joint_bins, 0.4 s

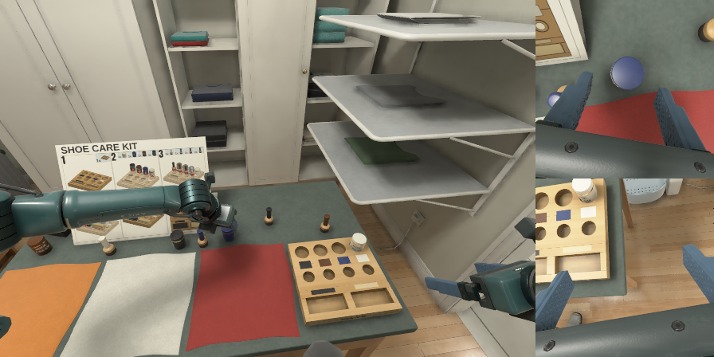R joints 54 86 -74 129 -120 41 -154, 422 -294 1015, 55 27 -79, 45 -89 0, 110. L joints 66 52 -89 103 -132 62 -119, 519 236 927, 44 -1 -90, -2 -100 1, 63. Torso joints 497. Base. Head 12 38. Camera 113 18 1438, 77 16 -62, 21 -98 0

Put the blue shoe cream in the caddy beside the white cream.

128 128 128 128 128 128 128 255 118 111 125 96 122 111 123 130 128 128 128 128 128 128
